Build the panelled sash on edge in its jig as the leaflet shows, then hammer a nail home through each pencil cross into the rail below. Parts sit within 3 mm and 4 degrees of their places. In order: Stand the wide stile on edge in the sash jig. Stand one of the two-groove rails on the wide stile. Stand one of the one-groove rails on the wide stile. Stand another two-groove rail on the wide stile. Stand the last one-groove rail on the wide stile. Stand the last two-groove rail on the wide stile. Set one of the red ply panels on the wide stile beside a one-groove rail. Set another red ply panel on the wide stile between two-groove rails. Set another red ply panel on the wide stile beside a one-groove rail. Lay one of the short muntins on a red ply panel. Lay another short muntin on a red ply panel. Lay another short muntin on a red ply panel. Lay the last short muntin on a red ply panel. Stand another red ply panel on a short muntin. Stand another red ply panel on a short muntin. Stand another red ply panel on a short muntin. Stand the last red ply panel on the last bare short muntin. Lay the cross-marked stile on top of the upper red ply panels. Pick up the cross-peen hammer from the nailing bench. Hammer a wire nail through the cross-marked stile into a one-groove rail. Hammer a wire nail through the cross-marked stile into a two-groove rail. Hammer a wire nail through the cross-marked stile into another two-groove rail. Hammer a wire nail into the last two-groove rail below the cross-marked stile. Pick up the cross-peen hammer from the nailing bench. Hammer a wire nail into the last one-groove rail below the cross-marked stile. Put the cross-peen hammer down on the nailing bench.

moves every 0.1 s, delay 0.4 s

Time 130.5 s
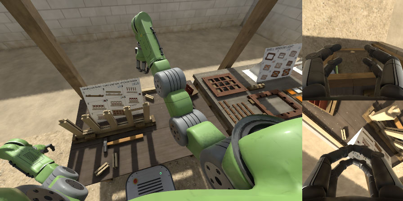C553 R485606389501600500453501412000t519496644i518505645m482504645r482496645e516569323 L332697284486599506475491596050t518533647i518467646m482467646r482533647e411634249 E486553

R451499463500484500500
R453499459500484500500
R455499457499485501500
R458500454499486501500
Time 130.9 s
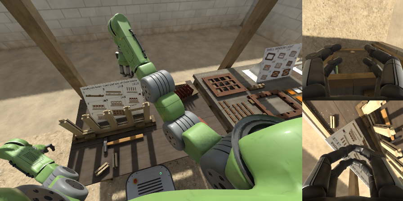C553 R465606378501600500472501404000t519496644i518505645m482504645r482496645e507569318 L332697284486599506475491596050t518533647i518467646m482467646r482533647e411634249 E486553

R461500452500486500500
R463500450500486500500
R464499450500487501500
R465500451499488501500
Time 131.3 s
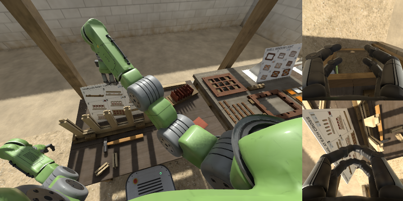C553 R443606359500600500496500400000t519496644i518505645m482504645r482496645e495568307 L332697284487599506475491596050t518533647i518467646m482467646r482533647e412634249 E486553

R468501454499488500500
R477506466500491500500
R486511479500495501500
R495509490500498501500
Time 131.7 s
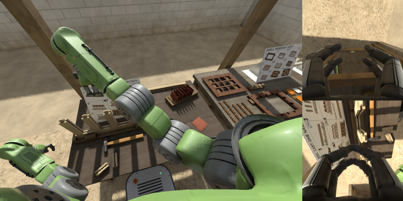C552 R427607339500600500515500401000t519496644i518505645m482504645r482496645e488569297 L332697284486599506475491596050t518533647i518467646m482467646r482533647e412634249 E486553

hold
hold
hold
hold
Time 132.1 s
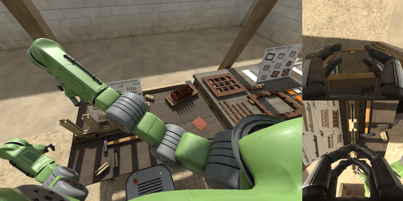C552 R420610329501600500524500403000t519496644i518505645m482504645r482496645e484572293 L332697284487599506475491596050t518533647i518467646m482467646r482533647e412634249 E486553

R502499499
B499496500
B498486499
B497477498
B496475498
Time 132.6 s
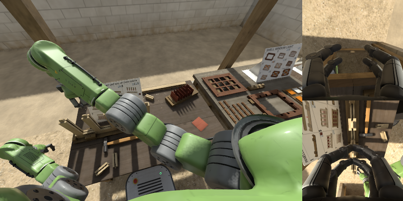C552 R420610329500600500524500403000t519496644i518505645m482504645r482496645e484572292 L332697284487599506475491596050t518533647i518467646m482467646r482533647e412634249 E486553

B497485499
hold
hold
hold
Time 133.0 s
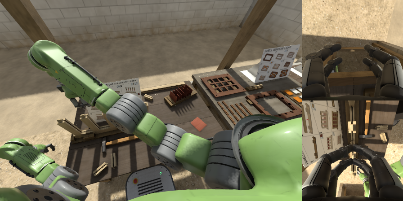C552 R421610329501600501524500403000t519496644i518505645m482504645r482496645e487572293 L334697284487599506475491596050t518533647i518467646m482467646r482533647e415634249 E486553

hold
hold
hold
hold
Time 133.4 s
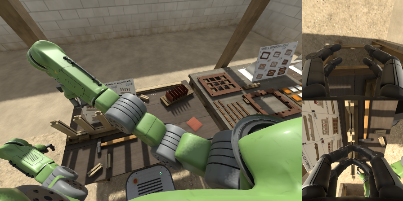C552 R419610329500600500524500403000t519496644i518505645m482504645r482496645e482572292 L332696284486599505475491596050t518533647i518467646m482467646r482533647e410634249 E486553

hold
hold
hold
R511500511500499500500t499521486i500465473m500466475r500534475
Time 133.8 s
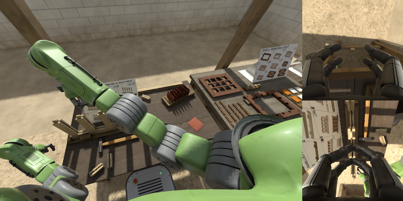C552 R420610329500600500524500403000t519496644i518505645m482504645r482496645e484572292 L333697284486599506475491596050t518533647i518467646m482467646r482533647e412634249 E486553

R525501524500498500500t499495501i500493496m500495497r500505497
R538503536500497500500t500459505i500538504m500539505r500461505
R543506541500497499500t500446503i500553503m500557502r500447503
R546510542500497499500t500452500i500555501m500553501r500447501
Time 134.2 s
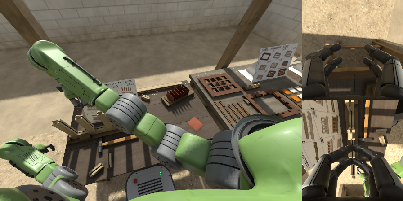C552 R420610329500600500524500403000t519496644i518505645m482504645r482496645e485572293 L332697284487599506475491596050t518533647i518467646m482467646r482533647e412634249 E486553

R547515539500497499500t500476497
R549519536500496499500m500511497r500487497
R550521534500496499500
R551523531500497499500
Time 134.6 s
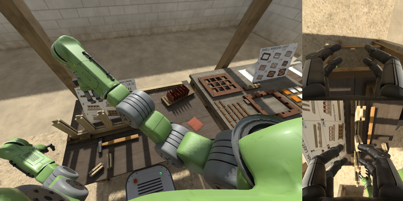C552 R434612345501600500528500404074t519451649i518541650m482544650r482458650e493574300 L332696284486599506475491596050t518533647i518467646m482467646r482533647e411634249 E486553

R553524529500497499500
R554524526500496499500
R555524523500496499500
R556524520500497499500
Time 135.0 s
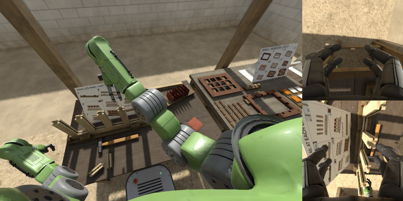C552 R454620360501600500533499406109t519437647i518563647m482563647r482438647e505580305 L332697284487599506475491596050t518533647i518467646m482467646r482533647e412634249 E486553

R558524517500497500500
R559524514500497500500
R559523511500496500500
R560523508500496499500
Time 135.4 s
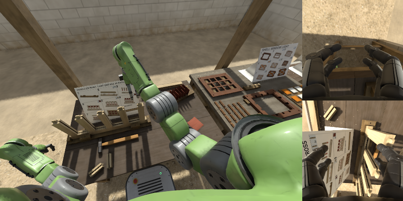C553 R476630371502600500538499408110t519437647i518563647m482563646r482437647e516588308 L332697284487599506475491596050t518533647i518467646m482467646r482533647e411634249 E486553

R561523504500497499500
R561523501500497499500
R561522498500496500500e526511490
R561521494500496500500
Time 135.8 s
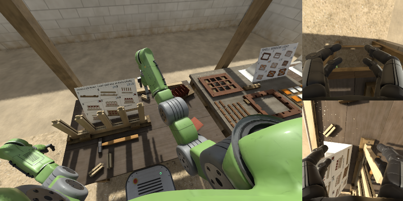C553 R499640377501600499543499410110t519437647i518563647m482563646r482437647e528595307 L332697284487599506475491596050t518533647i518467646m482467646r482533647e411634249 E486553

R561522490499497500500
R560522486499497500500
R560520484500496500500
R558520480500496499500
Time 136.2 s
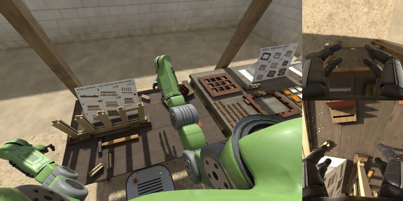C553 R524650377501600499548499412110t519437647i518563647m482563646r482437647e539601302 L332697284487599506475491596050t518533647i518467646m482467646r482533647e411634249 E486553

R557520477500496499500
R555520473500497500500
R554522469500497500500e514515477
R550524467500496500500e511516476
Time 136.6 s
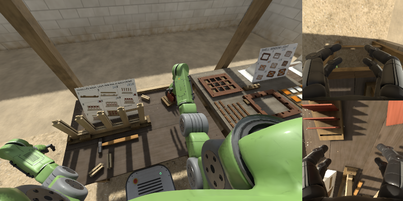C553 R549659372501600499552499415110t519437647i518563647m482563646r482437647e548607295 L332697284487599506475491596050t518533647i518467646m482467646r482533647e411634249 E486553

R547527466500496500500
R542530466500497500500
R536532467500497499500
R528529472
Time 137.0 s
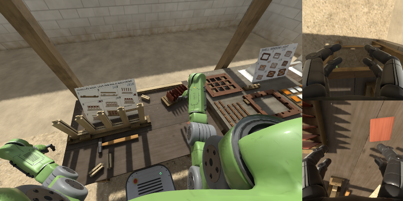C552 R571668361500600500556499417110t519437647i518563647m482563646r482437647e554612285 L332697284487599506475491596050t518533647i518467646m482467646r482533647e411634249 E486553

R520520480501498500500
R510510489
hold
R501500499
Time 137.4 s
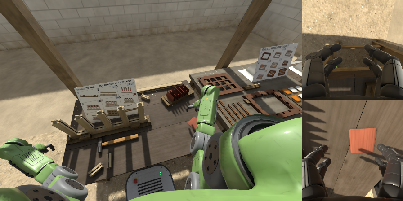C552 R587680348500600500560500420110t519437647i518563647m482563646r482437647e556617277 L332696284486599506475491596050t518533647i518467646m482467646r482533647e411634249 E486553

hold
L500499497500499500500
L496499487501494500500
L491500474501488500500
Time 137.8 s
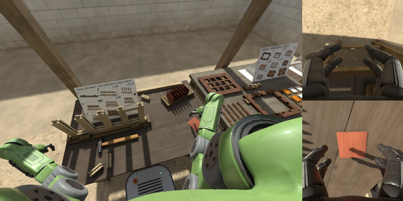C552 R590684344499600501561501421110t519437647i518563647m482563646r482437647e556618275 L332696284486599506475491596050t518533647i518467646m482467646r482533647e411634249 E486553

L486501461502481499500
L484500451502475499500
L485499446502472500500
R500500500 L487499445502472500500
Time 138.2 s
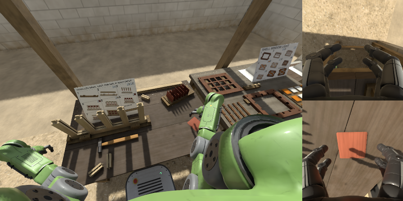C552 R591684344500600501561501421110t519437647i518563647m482563646r482437647e556618275 L330696279486599505467490594050t518533647i518467646m482467646r482533647e410634247 E486553

L490500447502473500500
L492499451502475500500
L495499460501480500500
L497499471500486500500
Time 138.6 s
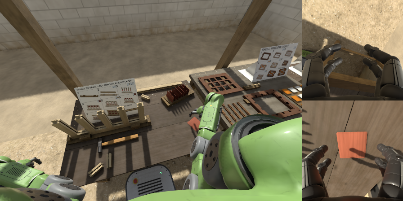C552 R591684344500600501561501421110t519437647i518563647m482563646r482437647e556618275 L324696259486599503435488575050t518533647i518467646m482467646r482533647e408634241 E486553

L499499484500492500500
hold
hold
hold
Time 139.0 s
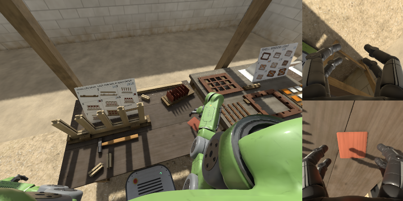C552 R591684344500600501561501421110t519437647i518563647m482563646r482437647e556618275 L321697242485599502416487553050t518533647i518467646m482467646r482533647e407634235 E486553

hold
hold
L501499500
hold
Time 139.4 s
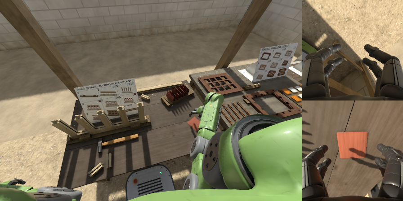C552 R591684344500600501561501421110t519437647i518563647m482563646r482437647e556618275 L321696240485599501415487550050t518533647i518467646m482467646r482533647e407634235 E486553

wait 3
B500499500
R500500500 B499499500
R499500500 B498498500
R498500501 B498498500
R497499501 B498497500
R497500501 B497497500
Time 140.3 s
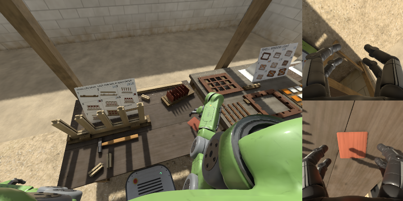C552 R591684344500600501561501421110t519437647i518563647m482563646r482437647e556618275 L321696241485599501415487550050t518533647i518467646m482467646r482533647e407634235 E486553

R496500502 B496496500
R496500502 B496495500
R495499502500500500500 B496495500
R495500502 B495494500
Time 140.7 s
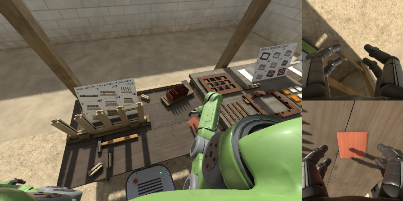C552 R589684345500600501561501421110t519437647i518563647m482563646r482437647e556618275 L321696241485599501415487550050t518533647i518467646m482467646r482533647e407634235 E486553

R494500503 B495494500
R493500503 B495493500
R492500504 B494493500
R491500504 B493492500
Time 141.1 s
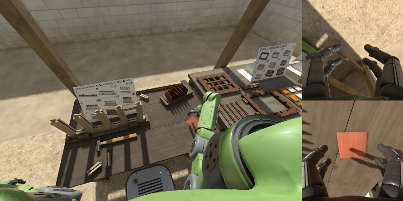C552 R587684346500600500561500421110t519437647i518563647m482563646r482437647e555618275 L321696241485599501415487550050t518533647i518467646m482467646r482533647e407634234 E486553

R491500504 B493492500
R491500504 B493492500
R491500505 B492491500
R490500505 B492490500
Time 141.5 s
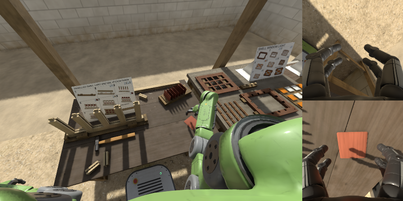C552 R584684347500600500561500421110t519437647i518563647m482563646r482437647e555618276 L321696241485599501415487550050t518533647i518467646m482467646r482533647e408634234 E486553

R489500505 B492490500
R489499505 B491490500
R488499506 B490490500
R487499506 B490489500
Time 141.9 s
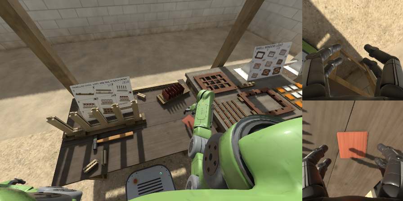C552 R580684349500600500561500421110t519437647i518563647m482563646r482437647e555618277 L321696241485599501415487550050t518533647i518467646m482467646r482533647e408634234 E486553

R487500505 B491489500
R487500506 B490488500
R487501507 B490488500
R486500507 B489487500
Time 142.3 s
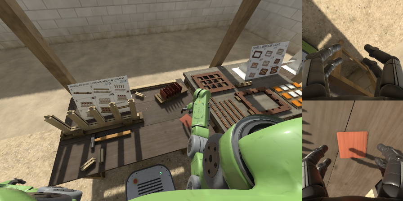C552 R574684352500600500561500421110t519437647i518563647m482563646r482437647e553619278 L321696241485599501415487550050t518533647i518467646m482467646r482533647e408634234 E486553

R486499506 B489487500
R486499506 B489487500
R486500506 B489487500
R485500508 B489487500
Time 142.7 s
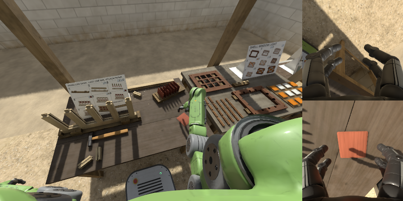C552 R568684355500600500561500421110t519437647i518563647m482563646r482437647e552619279 L321696241485599501415487550050t518533647i518467646m482467646r482533647e408634234 E486553

R485500508 B488487501
R485500507 B488486501
R484500507 B488486500
R484500507 B488486500
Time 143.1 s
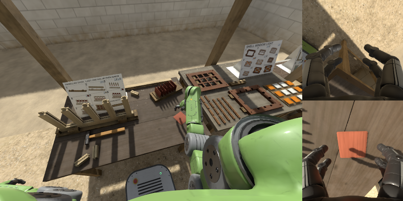C552 R562684358500600500561500421110t519437647i518563647m482563646r482437647e551619282 L321696241485599501415487550050t518533647i518467646m482467646r482533647e408634234 E486553

R484499508 B488486500
R484499508 B488485500
R484500507 B488486500
R485500507 B488486500
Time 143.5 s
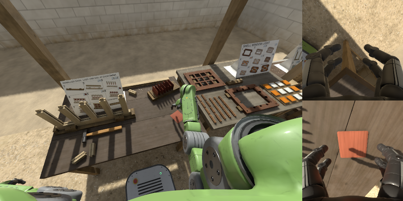C552 R555684361500600500561500421110t519437647i518563647m482563646r482437647e549619284 L321696241485599501415487550050t518533647i518467646m482467646r482533647e408634234 E486553

R484499507 B488486500
R484499508 B488486500
R484499508 B488486500
R485500507 B488486500
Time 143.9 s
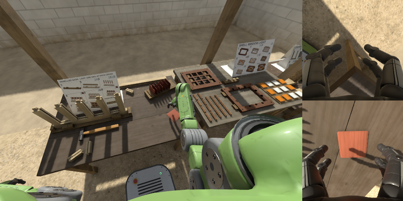C552 R548684364500600500561500421110t519437647i518563647m482563646r482437647e548619287 L321696240485599501415487550050t518533647i518467646m482467646r482533647e408634234 E486553

R484500507 B488486500
R485500507 B488486500
R485499507 B489486500
R485499508 B489486500
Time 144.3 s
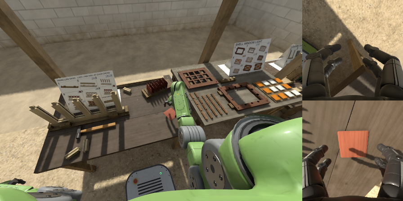C552 R541684368500600500561500421110t519437647i518563647m482563646r482437647e546618291 L321696241485599501415487550050t518533647i518467646m482467646r482533647e408634234 E486553

R485500507 B489487500
R486500507 B488487500
R486499507 B489487500
R486499506 B489487500
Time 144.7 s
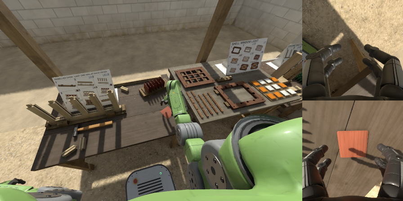C552 R535684371500600500561500421110t519437647i518563647m482563646r482437647e543618294 L321696241485599501415487550050t518533647i518467646m482467646r482533647e408634234 E486553

R486499506 B490488500
R486499507 B490488500
R487499506 B490488500
R487500506 B490488501
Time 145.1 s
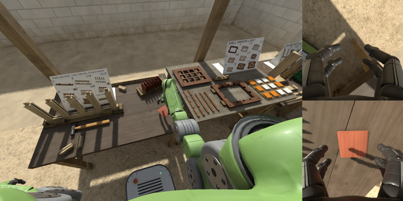C552 R528684374500600500561500421110t519437647i518563647m482563646r482437647e541617298 L321696241485599501415487550050t518533647i518467646m482467646r482533647e408634234 E486553

R488500505 B490489501
R489499505 B491490500
R489499505 B491490499
R489499505 B492490500
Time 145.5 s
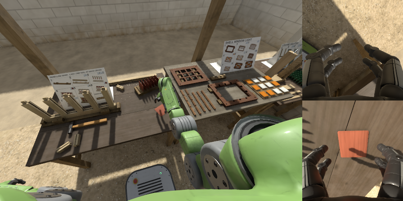C553 R522684377500600500561500421110t519437647i518563647m482563646r482437647e538616301 L321696240485599501415487550050t518533647i518467646m482467646r482533647e408634234 E486553

R490500505 B492490500
R491500505 B492491500
R491499505 B492492500
R491499503 B493492500
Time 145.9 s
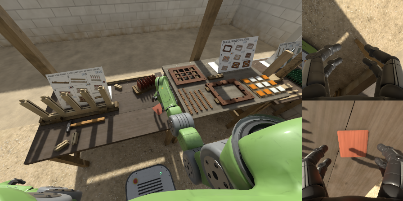C552 R517684379500600500561500421110t519437647i518563647m482563646r482437647e535615304 L321696240485599501415487550050t518533647i518467646m482467646r482533647e408634234 E486553

R492499503 B494492500
R493499504 B494493500
R493500504 B494494500
R493499503 B495494500
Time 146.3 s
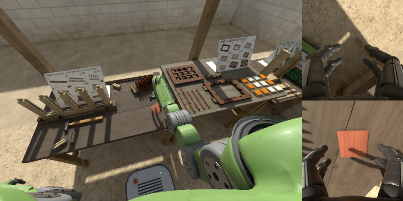C552 R513684381500600500561500421110t519437647i518563647m482563646r482437647e533614307 L321696240485599501415487550050t518533647i518467646m482467646r482533647e408634234 E486553

R494499501 B496494500
R496499502 B496495500
R497500502 B496496500
R497499502 B496496500
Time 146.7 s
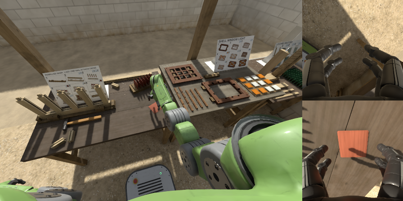C553 R509684383500600500561500421110t519437647i518563647m482563646r482437647e531612309 L321696240485599501415487550050t518533647i518467646m482467646r482533647e408634234 E486553

R497499501 B497496500
R498500500 B498497500
R498500500 B498498500
R499499501
